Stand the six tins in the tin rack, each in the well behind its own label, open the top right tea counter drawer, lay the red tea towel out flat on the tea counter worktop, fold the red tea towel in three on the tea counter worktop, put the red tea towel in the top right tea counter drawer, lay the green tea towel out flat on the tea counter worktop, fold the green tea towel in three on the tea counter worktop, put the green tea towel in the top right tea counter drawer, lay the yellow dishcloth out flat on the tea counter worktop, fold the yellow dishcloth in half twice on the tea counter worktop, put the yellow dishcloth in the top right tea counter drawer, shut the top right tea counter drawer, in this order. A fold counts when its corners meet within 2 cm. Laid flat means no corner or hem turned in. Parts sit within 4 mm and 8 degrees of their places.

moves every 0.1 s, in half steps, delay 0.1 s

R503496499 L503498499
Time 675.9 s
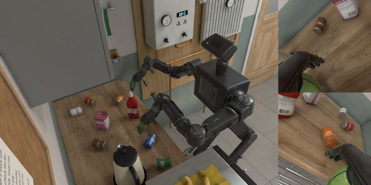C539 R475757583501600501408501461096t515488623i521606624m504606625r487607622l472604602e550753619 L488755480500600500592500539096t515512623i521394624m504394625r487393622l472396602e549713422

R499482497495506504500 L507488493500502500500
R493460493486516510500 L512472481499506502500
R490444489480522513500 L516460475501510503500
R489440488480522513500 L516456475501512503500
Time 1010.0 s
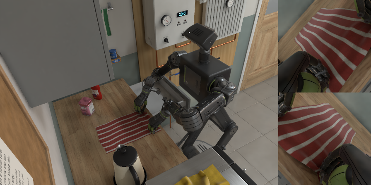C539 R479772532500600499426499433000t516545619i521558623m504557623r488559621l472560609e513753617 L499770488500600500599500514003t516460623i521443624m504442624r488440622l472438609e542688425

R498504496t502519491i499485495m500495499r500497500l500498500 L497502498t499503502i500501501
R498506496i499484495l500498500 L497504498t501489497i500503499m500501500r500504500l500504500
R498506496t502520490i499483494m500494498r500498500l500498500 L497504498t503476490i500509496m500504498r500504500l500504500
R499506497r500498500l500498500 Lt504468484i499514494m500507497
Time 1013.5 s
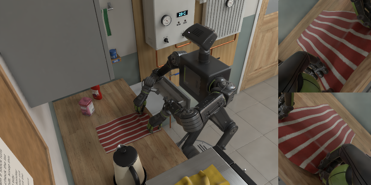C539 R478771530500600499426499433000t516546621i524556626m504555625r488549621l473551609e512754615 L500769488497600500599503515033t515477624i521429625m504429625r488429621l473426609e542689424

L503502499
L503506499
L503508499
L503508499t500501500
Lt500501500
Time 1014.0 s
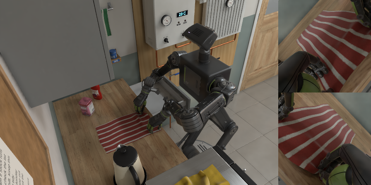C539 R479771530500600499426499433000t516546621i524556626m504555625r488549621l473551609e512754615 L500770488496600500599504514033t515477624i521429625m504429625r488429621l473426609e542689424

L501506498
L501504498t500501501
L503504499t500501501
hold
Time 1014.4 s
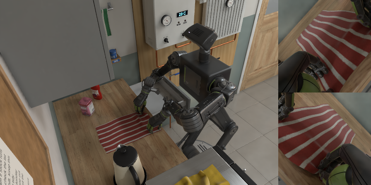C539 R479771530500600499426499433000t516546621i524556626m504554625r488549621l473551609e512754615 L499770488497600500599503515033t515477624i521429625m504429625r488429621l473426609e542689424

hold
hold
L503506499500500500500
L503506499499500497500
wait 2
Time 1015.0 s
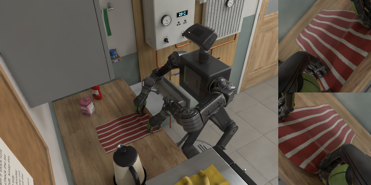C539 R479771530500600499426499433000t516546621i524556626m504554625r488549621l473551609e512754615 L499770488498600500599502514033t515477624i521429625m504429625r488429621l473426609e542689424

Lt501502500
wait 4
L504506498500500500500
Lt501495500i500502500m500501500r500505500l500505500
L501506498t502481496i500509498m500505499
L499504497500500500500t503469490i500516496m500509498l500505500
L497504498t503469488i500517495m500510497r500503500l500504500
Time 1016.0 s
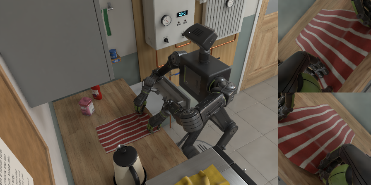C539 R478771530500600499426499433000t516546621i524556626m504554625r488549621l473551609e512754615 L499770488499600500599501514009t516460620i521438623m504434624r488434621l472431609e542689424

L498502499i500512497m500509498r500505500l500505500
L500502500t502487494i499511497m500506499r500505500l500505500
L498504499t502487493i499512496m500505499r500505500l500504500
L498504499t502485493i499513496m501505499r500504500l500504500
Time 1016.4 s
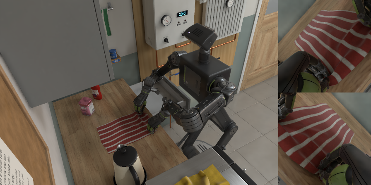C539 R479771530500600499426499433000t516546621i524556626m504554625r488549621l473551609e512754615 L498770488498600500599502514000t517453618i520440623m504441623r488439621l472437609e542689424

L498504499i500514496m501505499l500503500
L497506498t502484492i500515495m501506498r500502500l500503500
L497506498t502482492m500507498r500502500
Lt502482491i499515494r500502500l500502500
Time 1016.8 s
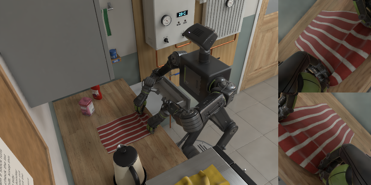C539 R479771530500600499426499433000t516546621i524556626m504554625r488549621l473551609e512754615 L497770488498600500599502514000t517454619i521441624m504442624r488443621l472441609e542689424

L499504497r500502500
L498504496t502481490i499517494m500507497r500502500l500502500
hold
L501506498
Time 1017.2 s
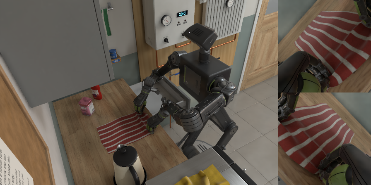C539 R479771530500600499426499433000t516546621i524556626m504554625r488549621l473551609e512754615 L497770488498600500599502514000t518454620i522441625m504445623r488446621l472444609e542689424

Lt501480490i498517493m501506498r500501500l500501500
L503504499
Lt501479490r500501500
Li498518493r500501500l501501500
Lt502479489
Li499519493r500501500l500501500
Lm500507497l500501500
Li500520492r500501500
Lt502478488l500501500
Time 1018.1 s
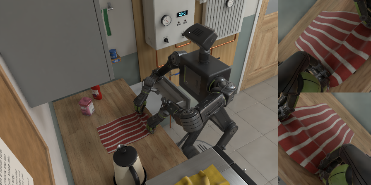C539 R479771530500600499426499433000t516546621i524556626m504554625r488549621l473551609e512754615 L496770488498600500599502514000t517453620i520441625m504446624r488447621l472445609e542689424

Lr500501500
hold
R502496501 L501502498
R500482500 L499486497499500497500
R497466498503500499500 L498472496500500496500
R496460495 L495462497i499521492m501506498
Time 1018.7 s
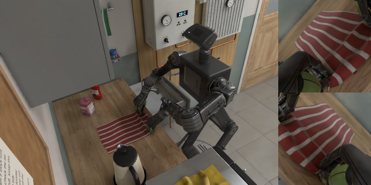C539 R478769531500600499426499433000t516547621i524556626m504554625r488549621l473551609e510753614 L496768487499600500599501514000t517453620i521440625m503447623r488448621l472446609e542687424

R493460493501500498500 L493462496502500497500
R486462492500500496500 L486462492t502478488r500501500l500501500
R482466491500500496500 L480466490502498497500t502477487i500521491e508470498
R477470488500500496500 L477470488504498498500m501506497e507474500
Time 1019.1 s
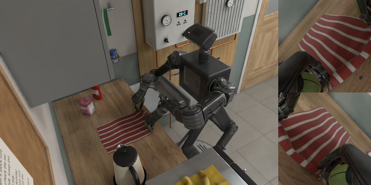C539 R475761529502600500426502433000t516547621i524556626m504554625r488549621l473551609e503751609 L493761486502600501599498514000t517453621i520441626m504448624r488449621l472447609e544681423

R474472489499500494500 L477472488504500498500
R472476488499500494500 L473476486502500497500
R472480488501502494500 L473480486503500495500
R471482486503502492500 L472482485504498493500
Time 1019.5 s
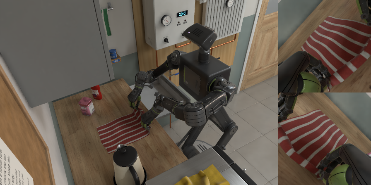C539 R469756527507600500426505433000t516547621i524556626m504554625r488549621l473551609e498749603 L488756484505600503599495515000t518453621i522441626m504449623r488449621l472447609e546677423

R467484484501500491500 L468484483504498493500
R467488484501500491500 L467488484506500494500
R467492484503502492500 L467492484504500493500
R467496484503502492500 L468498483504498493500
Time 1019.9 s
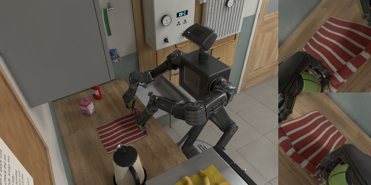C539 R462754524514599501426511434000t516547621i524556626m504554625r488549621l473551609e493746597 L480753480510599507598489515000t518453621i522441626m504449623r488449621l472447609e545677423

R467502484501502491500 L468504483504498493500e489504510
R466508486503502492500 L468508483505498492500
R467510484503502492500 L467510484505498492500
R467512484503502492500 L469512485504498493500
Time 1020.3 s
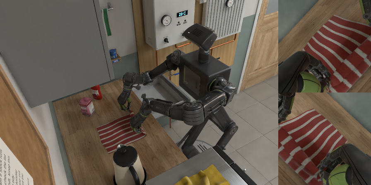C539 R454755520520598503426517435000t516547621i524556626m504554625r488549621l473551609e489744592 L473754477516598511597482516000t518453621i522441626m504449623r488449621l472447609e543679425

R469514485501502491500 L472514485504498493500
R472514488501502491500 L475516487504498493500
R474516489501502494500 L477518488503498495500
R477522488500502496500 L477522488502498497500
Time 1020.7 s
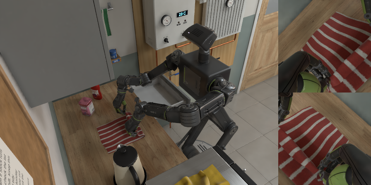C539 R448758517527596504426524437000t516547621i524556626m504554625r488549621l473551609e487742587 L467758474522597514596476516000t518453621i522441626m504449623r488449621l472447609e540684428

R479526489500502496500 L479526489502500497500
R480528490501502494500 L481530488502500497500
R484526492 L485528490502498497500
R492514495 L492514495
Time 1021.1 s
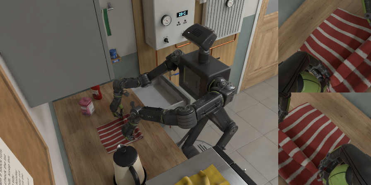C539 R443764515532595504427528438000t516547621i524556626m503554625r488549621l473551609e487742584 L462764472525596516595473517000t518453621i522441626m504449623r488449621l472447609e537690430

R498502499500500500500
hold
hold
hold
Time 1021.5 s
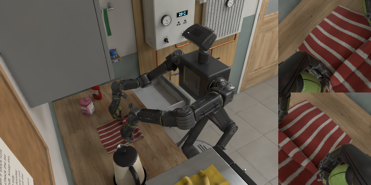C539 R442766515532595504427528438000t516547621i524556626m503554625r488549621l473551609e487742583 L461765472525595516595472517000t518453621i522441626m504449623r488449621l472447609e536690430

R503498499
L503500499t501477487
R503500499t503516492i496485494m501495497r500503500l499503500 Lt500484492i498516493m500502498r500498500l500498500
Rt501501500i497495498m501500499r500507500l499506500 L504502500t498499499i498507497m500496500r500494501l500494500
R503500499t500480503i497511499m500514500r500519501l499518500 L503500499t497521504i499491500m500485502r500482501l500486501
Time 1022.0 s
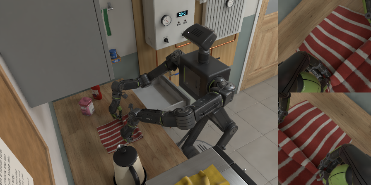C539 R442766515532595504427528438000t515546621i524557626m504555625r488551621l472553609e487742583 L461766471525595516595472517000t518453621i522441626m504448623r488448621l472446609e536690430

Rt500476503i498514499m500516500r500515500 Lt497525504i499489500m500483502r500486500l500483500
Rt500478503i498514500l500511500 Lt498523503i499488500m500484502r500491499
Rt500491501i499506501m500504501r500506500l501506500 Lt499509501i500495500m500493501r500495500
Rt500499500i500501500r500504500 Lt500501500i500499500m500499500
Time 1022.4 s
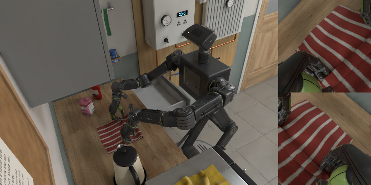C539 R442766515532595504427528438033t515523625i521571625m504570625r488567621l472570609e487742583 L461766471525595516595472517033t515477624i521430625m504430625r488433621l472429609e536690430

Rt500498500i501502500m500502500r500506500l501505500 Lt500501500i500498500m500498500r500495500l500497500
Rt500496500i500504500m500505500r500506500l500506500 Lt500504500i500496500m500496500r500494500l500494500
Ri500504500 Li500496500
hold
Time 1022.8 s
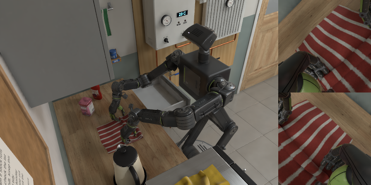C539 R442766515532595504427528438039t515520625i521574625m504574626r488574622l473576609e487742583 L461766471525595516595472517038t515480625i521427626m504426626r488426622l472424609e536690431

hold
hold
hold
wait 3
R505496503500504507500t500504499i500499500m500499499r500497500l500497500 L506496501497498505500t501495499i500502499m500502499r500503500l500503500
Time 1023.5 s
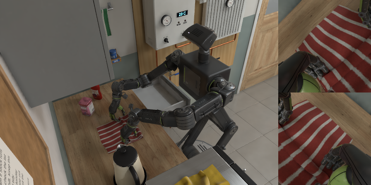C539 R442766515532595504427528438041t515519625i521575625m504575626r488576622l472578609e487742583 L461766471525595516595472517041t515482625i521425626m504425626r488425622l472422609e536690431

R508494505498506515500t501511498i500496499m500497499r500494500l500494500 L510494504494496513500t501489498i500505499m500503499r500505500l500506500e505480496
R512496507497508520500t500505500i500496500m500495500r500495500l500496500 L513494506491496518500t500496500i500501500m500501500r500505500
R515496507497508520500t500502501i500496501r500495500l500495500 L515494507489496517500t501489498i500505499m500503499r500504500l500504500
R513498506498508518500t499501501i500497501m500496500l500496500 L513496506490496515500t500500501i500503501m500504501r500504500l500504500
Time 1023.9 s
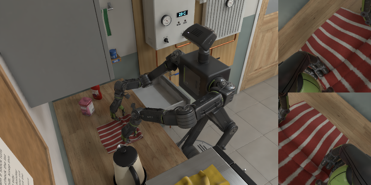C539 R443766516521598502421518441031t516526624i521571625m504571625r488570622l473573609e490745588 L462765472516598512596482521032t515474624i521428625m504427625r488430622l472428609e538686429

R512498507498508518500t500503500i500495500m500495500r500495500l500495500 L511498505490496515500t500499501r500505500l500505500
R512500507497508517500t500504500i500494500m500495500 L513500506490496515500t499500501i500503500m500504500
R514504508496506518500t500506499i500496499m500499500r500496500l500496500 L516504505490496515500t500497501i500506500m500506500r500504500l501504500
R515508510497506520500t501517495i500491497m500497498 L517508506490496515500t500497500m500506500
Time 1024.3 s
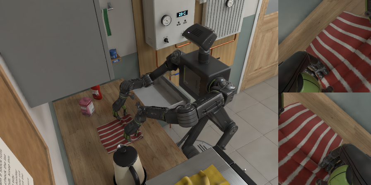C539 R444766517508600499416506445022t515529624i521565626m504566625r488565622l473568609e494749593 L464765473504600505597495524024t515471624i521433625m504432625r488435622l472433609e539685428

R517510511498508518500t500502500i500498500m500499500r500497500l500497500 L516510508490496515500t500497500i500505500m500505500r500503500l500503500
R512508507499506513500t501506498i500495499m500497499 L513508506493496512500t500491498i500504499m500502499r500505500l500505500
R507504504499504509500t499494502i500501501m500498501 L507504504495498508500t501484495i500507497m500504498r500505500l500505500
R503500499499502506500t500504499i500498500m500499500 Lt500497499i500502500m500502500r500505500l500505500
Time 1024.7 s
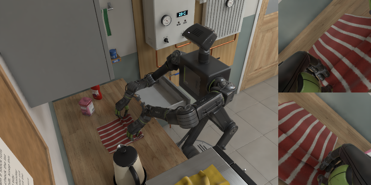C539 R447768519496600497414496449009t516537622i521560624m504563624r488562622l473564609e498751597 L466767474494600499596506528010t515464624i521440625m504438625r488440622l472438609e538687428

Rt501516495i500492498m500496499 L503500499499500502500t499506502i500498502m500500501r500498500l500498500
Rt500501500i500499500m500499500 Li500497502l500496500
Rt501507497i500496498m500496499
Rt499488504i500505502m500500501 Lt500502500i500499500
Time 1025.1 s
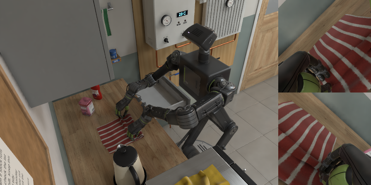C539 R446768519495600497414494450001t516543621i521557624m504561624r488561622l473564609e498752597 L466768474492600498596508527012t515466624i521440626m504439625r488439622l472437609e538688428

hold
hold
Ri500501500 L503500499
hold
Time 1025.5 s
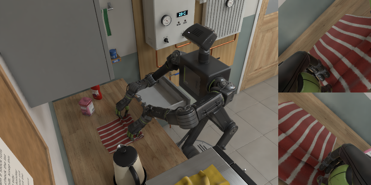C539 R446768519495600497414494450013t515533625i521561626m504561625r488561622l473564609e498752597 L466768474492600498596508527013t515467624i521439626m504439625r488439622l472436609e538688428

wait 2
R503500499 L503502499i500499499
R503506499 L503504499
R503508499 L503504499
R502506501
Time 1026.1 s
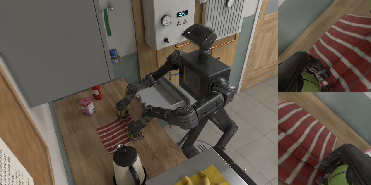C539 R447770519495600497414494450013t515533625i521561625m504561625r488561622l473564609e499752597 L466768474493600498596508527013t515467624i521439624m504439625r488439622l472436609e538688428

R502502501 Li501499501
R502502501
R503502499 L502500501i500500501
R501504498
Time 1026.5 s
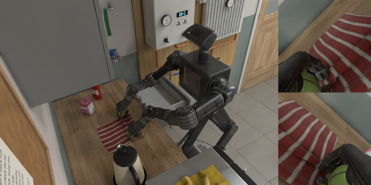C539 R446771519495600497414494450013t515533625i521561625m504561625r488561622l473564609e499752597 L466769474493600498596508527014t515467624i522438625m504439625r488439622l472436609e538688428

Li500501500
Li500501500
hold
L503500499
hold
L503492499
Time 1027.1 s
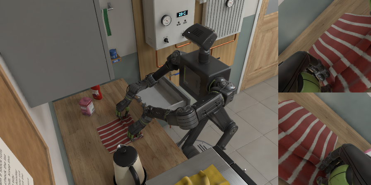C539 R446771519495600497414494450013t515533625i521561625m504561625r488561622l473564609e499752597 L466769474492600498596508527013t515467624i521439626m504439625r488439622l472436609e538689428

L503480499
Rt501500499 L504474500
L511476505
L513484506
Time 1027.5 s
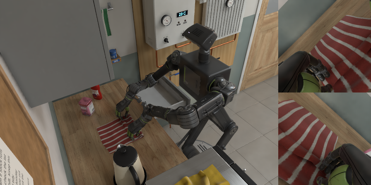C539 R446771519495600497414494450013t515533624i521561625m504561625r488561622l473564609e499752597 L467765474492600498596508527013t515467624i521439626m504439625r488439622l472436609e539686428

Ri500501500
Rt500499500i500500501r500497500l500496500 L503496502
Rt501504499i500497499m500499500r500494500l500494500
Rt501510497i500494498m500497499
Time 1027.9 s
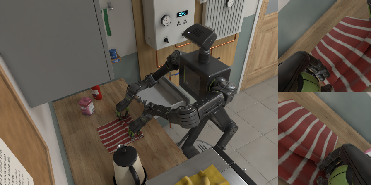C539 R446771519495600497414494450012t515533623i521560626m504560625r488559622l473560609e499752597 L468764475493600498596508527013t515467624i521439626m504439625r488439622l472436609e539686428

Rt501513497i500493498m500497499l500497500
Rt501508498
Rt499491503i500506501m500503501r500506500l500506500 L502496501
Ri500507502m500505502l500506500
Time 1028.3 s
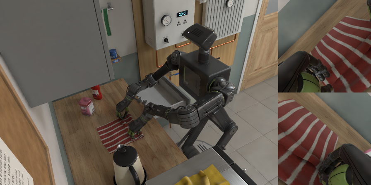C539 R446771519495600497414494450001t516541622i521556624m504558624r488557622l473559609e499753597 L468764475493600498596508527013t515467624i521439626m504439625r488439622l472436609e539686428

Ri500507502m500505502
Ri500504501
Rt500495501m500503501
Ri500502500m500503501 L503500499
Rt500495501 L503508502
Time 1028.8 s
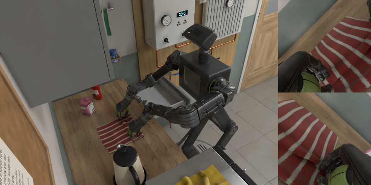C539 R446771519495600497414494450013t515535624i521562626m504561625r488562622l473564609e499752597 L468764475492600498596508527013t515467624i521439626m504439625r488439622l472436609e539686428

L506516506499498497500
Rt499495502 L504518505
Ri500499500 L503516502500500500500
Rt499495502 L503510499
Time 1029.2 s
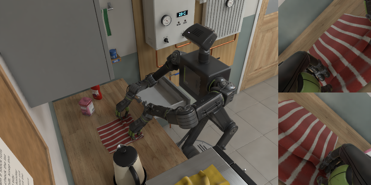C539 R446771519495600496414493450014t515534624i521563626m504562625r488562622l473564609e499752597 L468768476494600498596507528013t515467624i521439626m504439625r488439622l472436609e538688429

Ri500498500
Rt499494501m500501501
Rt500494501m500500501
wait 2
L503500499
Rt500495500 L503504499
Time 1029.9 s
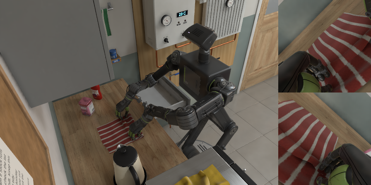C539 R446771519495600496414493450014t515532625i521561626m504562626r488562622l473564609e499752597 L468768476493600498596507528013t515467624i521439626m504439625r488439622l472436609e538689429

Rm500500499 L503506499
hold
L502502501
Rt500497501
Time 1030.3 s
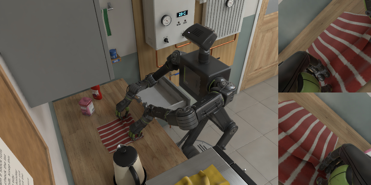C539 R446771519495600497414494450015t515531624i521561625m504561625r488562622l473564609e499752597 L468769476493600498596507528013t514467624i521439626m504439625r488439622l472436609e538689429

L503502499
Rm500501501
Rt500497501m500500501
Lt501500501
hold
Rt500498501 Li500500499
Rt500494501i500504500m500504500r500503500l500503500 Lt501505500i500496500m500495500r500496500l500496500
R500502500501500498500m500505500 L498502499501500498500t501506500
R497504498t500491500i500505500m500507500r500505500l500505500 L494502499t501508500i500496500m500494500r500495500l500496500
